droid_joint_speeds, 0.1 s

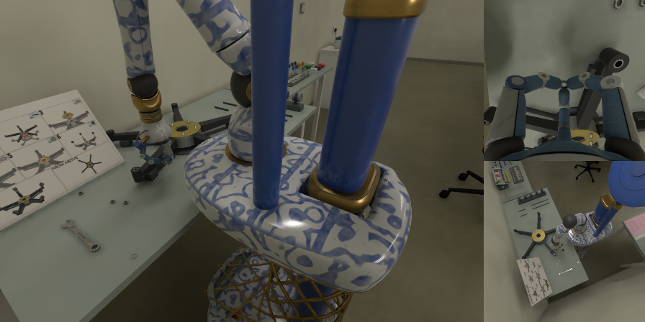R joints -38 28 -22 138 35 19 -11, 352 92 869, 0 1 -100, 100 -8 0, 10, tips 0 -13 132, 11 6 132, -11 6 132. Torso joints 576. Base. Camera -230 452 1296, 49 -66 -56, -82 -58 -3

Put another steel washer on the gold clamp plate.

[0.63, 0.00, -0.10, -0.21, -0.22, 0.22, -0.48, 1.00, 0.000, 0.000, 0.000, 0.000, 0.000, 0.000, 0.000, 0.000, 0.000, 0.000, 0.000, 0.000, 0.00]
